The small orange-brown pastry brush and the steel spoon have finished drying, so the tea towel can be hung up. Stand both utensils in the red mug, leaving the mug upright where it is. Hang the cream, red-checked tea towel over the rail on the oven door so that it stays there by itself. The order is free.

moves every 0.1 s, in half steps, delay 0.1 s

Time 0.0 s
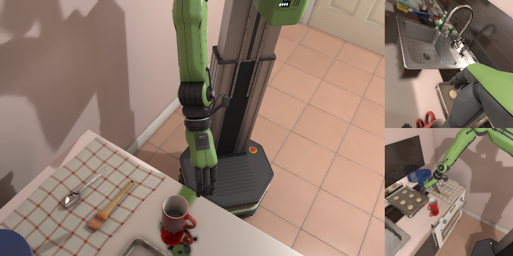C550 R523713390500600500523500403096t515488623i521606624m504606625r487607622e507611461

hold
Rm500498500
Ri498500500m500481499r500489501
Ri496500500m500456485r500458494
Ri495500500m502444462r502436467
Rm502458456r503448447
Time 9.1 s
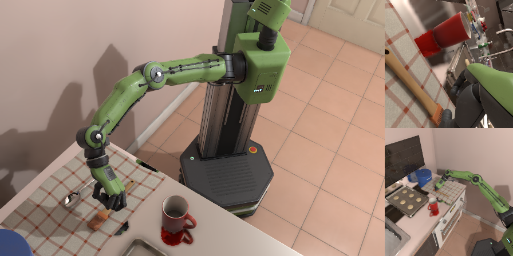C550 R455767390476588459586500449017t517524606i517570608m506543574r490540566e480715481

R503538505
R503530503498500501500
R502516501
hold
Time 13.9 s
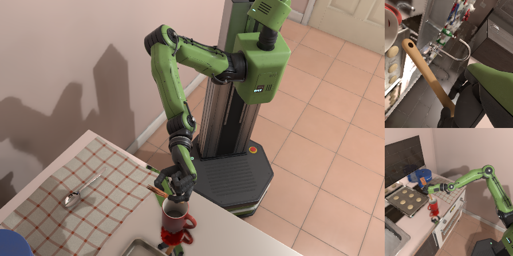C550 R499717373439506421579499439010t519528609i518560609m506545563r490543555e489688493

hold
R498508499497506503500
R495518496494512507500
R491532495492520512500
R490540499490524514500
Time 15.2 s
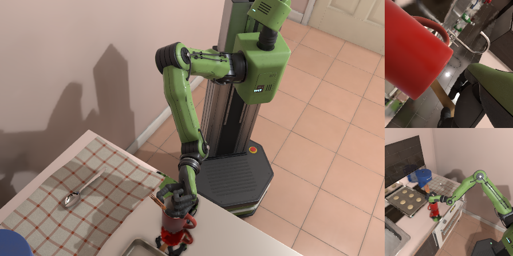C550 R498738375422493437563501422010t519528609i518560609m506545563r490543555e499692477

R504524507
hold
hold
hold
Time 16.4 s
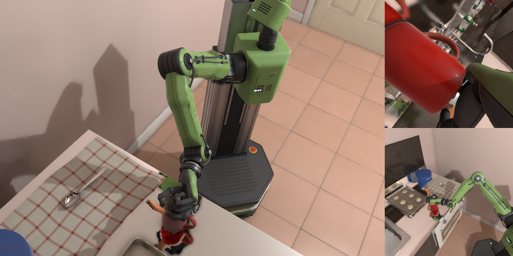C550 R499744377421493439561501421015t519524609i518563609m506545563r490543555e501694474

Rt498500498i499505499r500499505
Rt499503498m500500506r500499505
Rm500500505r500499505
Rt500501500m500499505r500499505
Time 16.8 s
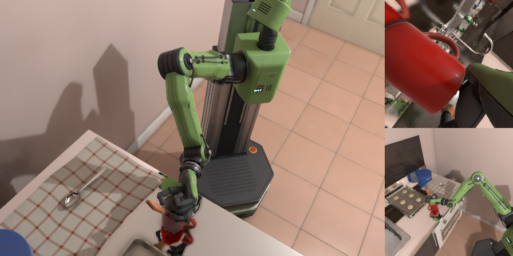C550 R499744377421493439561501421021t517522607i517571608m506544569r490542561e501694474

Rr500499503
Rr500499502
hold
hold
R518492509500496500500
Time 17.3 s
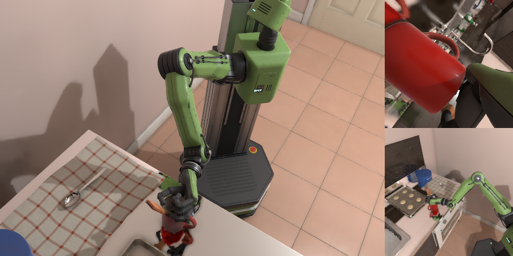C550 R499745377421493439561501421019t517523607i517571608m506543574r490540566e501694474

R538484521501492498500
R556474537501488498500
R565470548501484498500
R569470551503482497500
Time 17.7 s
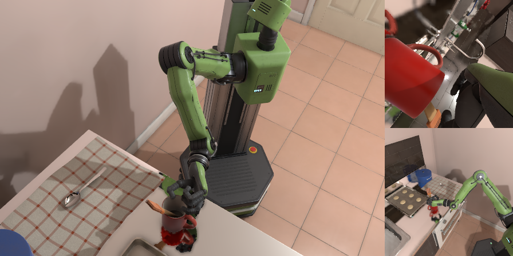C550 R508741383425494434566501425019t517523607i517571608m506543574r490540566e501690477

R562474545508478494500
R542482520514478487500
R516492494519478483500
R495500474523480479500
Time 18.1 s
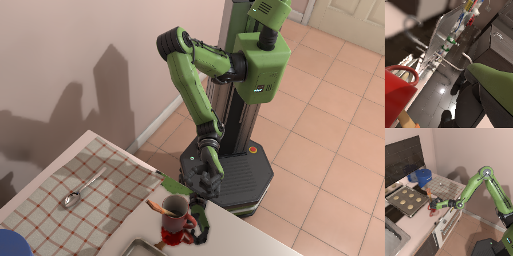C550 R520737389437505423577501437019t517523607i517571608m506543574r490540566e499684486

R485504467523482479500
R478502469521482479500
R474500474521482479500
R470500481519480478500
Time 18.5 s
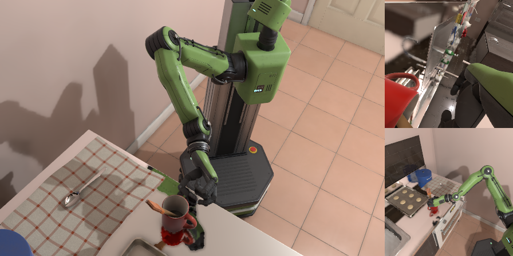C550 R516738382450526417585498448019t517523607i517571608m506543574r490540566e490689491

R469500485519480478500
R467500493518478480500
R467498499516478480500
R462500504516480480500
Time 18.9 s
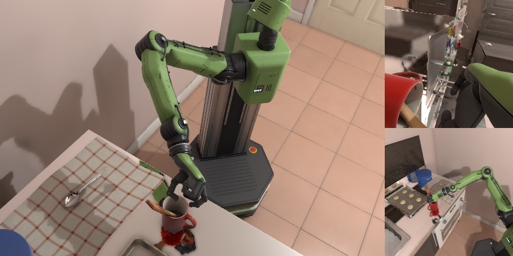C550 R510739380469544416592490461019t517523607i517571608m506543574r490540566e482696495

R454502508516480480500
R445506511516480482500
R434510514515482483500
R417520514516488486500
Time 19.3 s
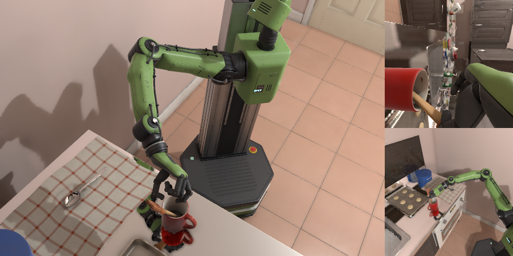C550 R500740382488556418594480473019t517523607i517571608m506543574r490540566e475705497

R406528515515494490500
R402534514514500494500
R401534511513506499500
R402536509511510505500
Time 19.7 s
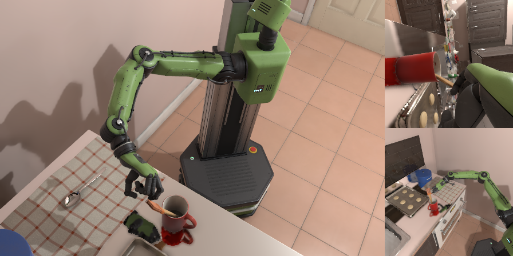C550 R483746385496564423594476475019t517523607i517571608m506543574r490540566e472713496

R402536508510514507500
R402534509510516509500
R402530516509516511500
R402528522511516512500
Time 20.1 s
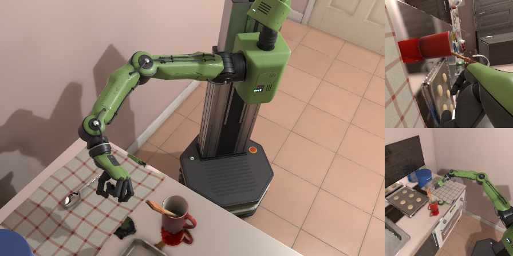C550 R458754388485570430592483463019t517523607i517571608m506543574r490540566e472717494

R403526526511516513500
R408522530509516513500
R415518534509516513500
R433510531507512510500e503512490
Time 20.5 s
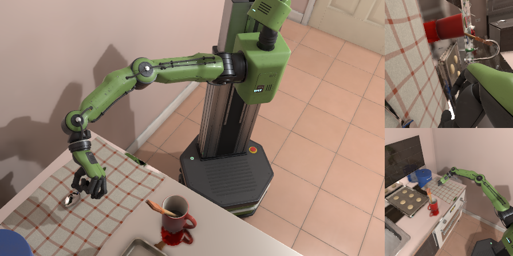C550 R439759394473572436588493454019t517523607i517571608m506543574r490540566e472720491

R454504522506508508500
R476504512
R494498500501502502500
R500500500
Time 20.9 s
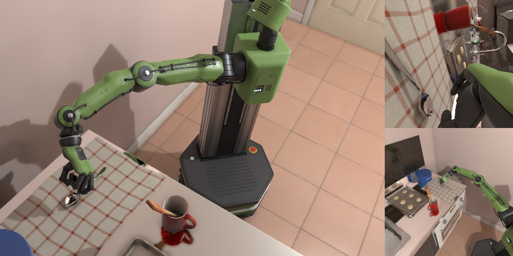C550 R428761399465573441585499448019t517523607i517571608m506543574r490540566e472723490

hold
Rt500504500i501496500
R503508505505500497500t500505500i501495500
R507518510510500494500
R510528515513500491500t500502499i500498499r500500499
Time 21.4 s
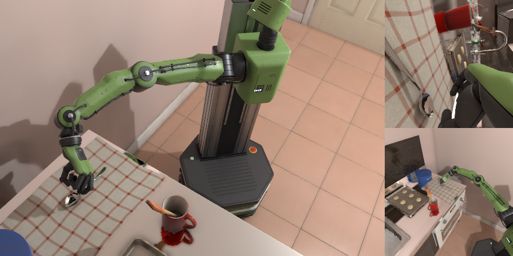C550 R428762400465574443585500448015t517526607i517568608m506543574r490540566e472723489

R512534518515500492500t500500499i500499500r500501500
R508534515512498493500i500497499r500500499
R506532508t500504499i501493498m500500498r500500498
R503528503t500501500i500499500m500501500r500499500
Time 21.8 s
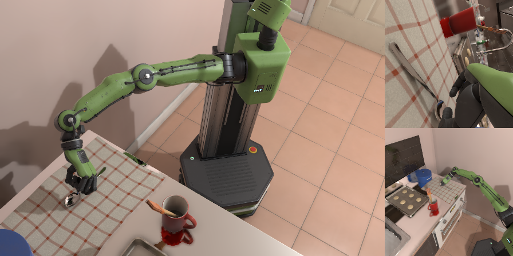C550 R430769403470581450585500448012t517527606i518566607m506543574r490541566e472724488

R501524502t500500501i499502501r500500501
R502514501i499504501m500500502
hold
R500498500
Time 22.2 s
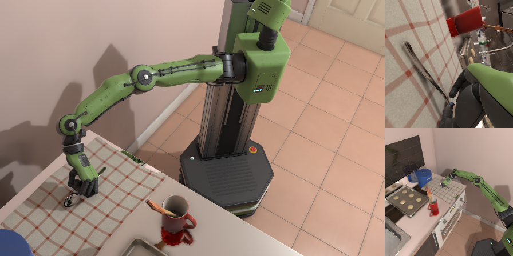C550 R431774404470582450586500448010t517529606i518564607m506544574r490540566e471726489

hold
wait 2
Rt500505500i500495501
hold
hold
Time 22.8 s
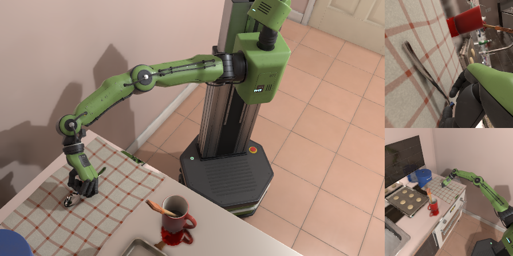C550 R431774404470581450586500448008t517530607i518564608m506543574r490540566e471726489

Ri501494500
Rt500501500i501494499
Rt500501500i501494499
Rt500503500i500494500
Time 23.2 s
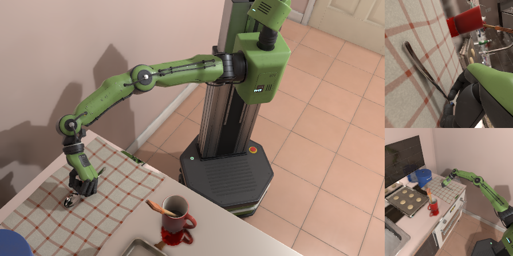C550 R431774404470581450586500448002t517534607i519557608m506543574r490540566e471726489

Rt500503500i500495500
Rt500503500
Rt501501498i501498498m500500499
Rt501503497i501496496m500500497r500500497
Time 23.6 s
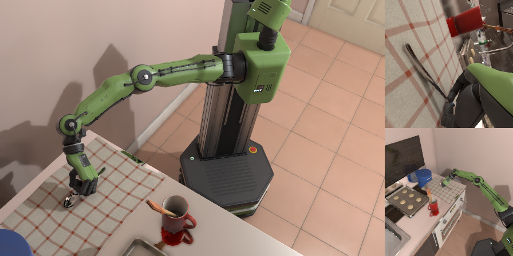C550 R431774404470581450586500448000t517535607i519554609m506543574r490540566e471726489

hold
Rt500505498i501495498m500500497r500500497
Rm500500497r500500497
Rt500503499i500497499m500500497
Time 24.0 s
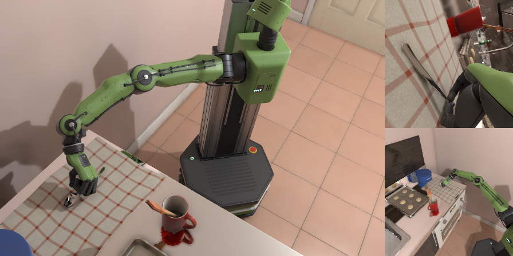C550 R431774404470581450586500448000t518535606i519553608m506543571r490540563e471726489

Rm500500497r500500497
Rm500501498r500501498
R500492500t501504498i501497498m500501498
R500476500498500499500t501505498i501496498m500501498r500501498
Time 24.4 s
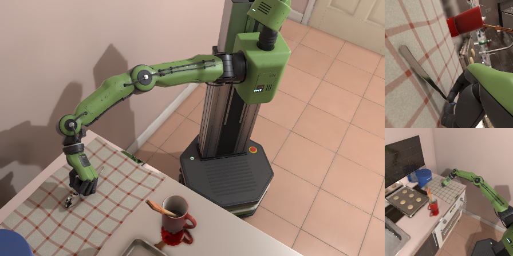C550 R431774404470581450586500448000t517535606i519552608m506544567r490541560e471726489

R510458494495496496500t501506498i501495498m500500497r500501498
R525444486489494495500m500500497r500501498
R537434479484490491500i501495497r500501498
R548424476480488490500
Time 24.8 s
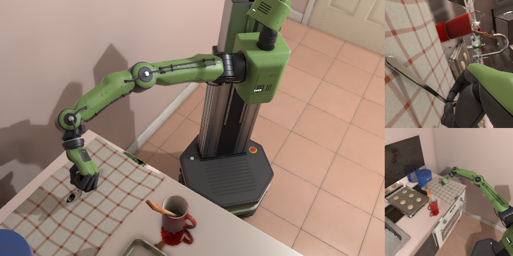C550 R434764401474579445587494451000t517536606i519552608m506544564r490542557e472723490

R555418476478486490500
R557418477476486491500
R559422475477488493500t501505497i500497499m500501499
R562426472476490495500t501506496i500496498
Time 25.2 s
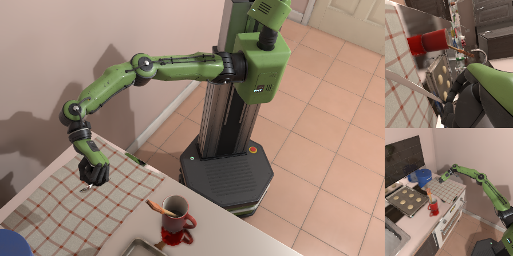C550 R446746395485570430591481462000t518536607i520551607m506544564r490543556e472718493

R568430467477492500500t501505497i500497499r500501499
R574436465478494504500t501506496i501496498
R579444462477496506500t501508496i501495498
R583452463477500508500t501509495i501494497
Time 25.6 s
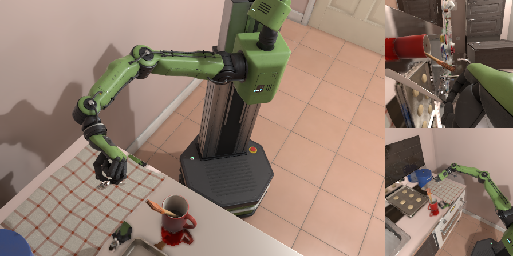C550 R461732387488558419593477470000t518536607i520551607m506545563r490544555e472712497

R588458467479502509500t501510494i500493496
R594464470478504510500t502511493i501493496
R597470480478506512500i500493496
R594472489480506513500t503513493i499492496
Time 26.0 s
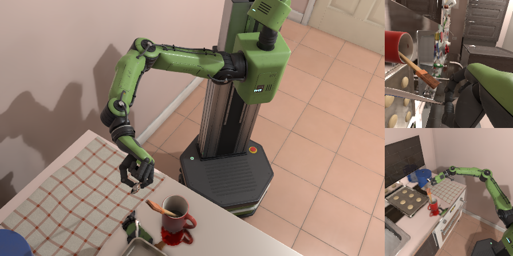C550 R480723380482544412594480471000t517537606i521549607m506545563r490544555e473707499

R580478498483506510500
R561484505488504507500
R538490507493502504500t502511494i501493496
R515496504495500503500t502507496i501496498
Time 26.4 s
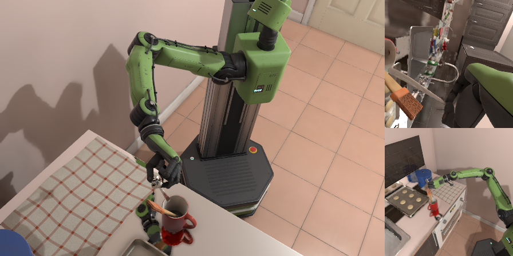C550 R496718379476532408594483469000t517538607i519549607m506545563r490544555e474703502

Rt502506496i500497499
hold
hold
R501518502500498494500t503507496
